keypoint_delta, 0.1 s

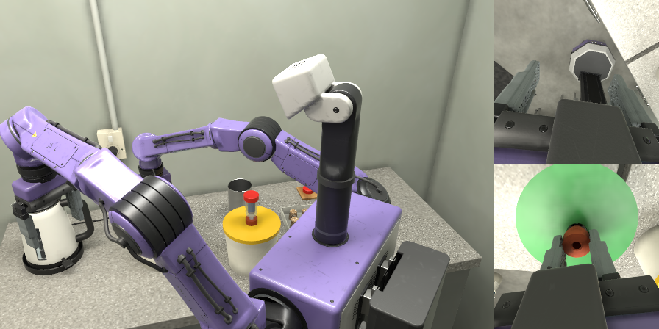R -281 794 1108, 0 100 0, 85 0 52, 34. L -392 560 727, 0 100 0, 55 0 83, 94. Base. Camera 977, -1 50 86, 100 2 0

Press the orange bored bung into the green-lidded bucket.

R501501499528500518471500483 L500500500 B500500500
